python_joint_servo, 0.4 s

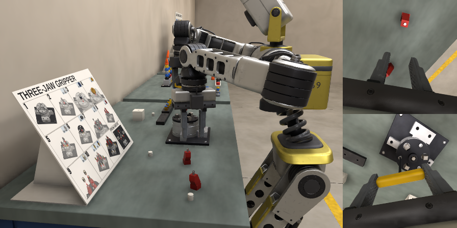R joints 105 24 -84 108 -73 98 -136, 361 -46 1044, 0 -1 -100, -66 75 -1, 79. L joints 116 82 -104 134 -79 96 -20, 296 300 980, 0 0 -100, -95 -30 0, 36. Torso joints 380. Base. Camera 242 1135 1257, 13 -96 -26, -99 -13 0
right.servo_j([1.838, 0.422, -1.462, 1.881, -1.272, 1.710, -2.365])
right.gripper.move(0.079)
left.servo_j([2.024, 1.438, -1.818, 2.346, -1.385, 1.672, -0.355])
left.gripper.move(0.036)
torso.move(0.380)
base.move(0.000, 0.000, 0.000)

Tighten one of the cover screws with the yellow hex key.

right.servo_j([1.831, 0.428, -1.466, 1.892, -1.280, 1.703, -2.362])
right.gripper.move(0.069)
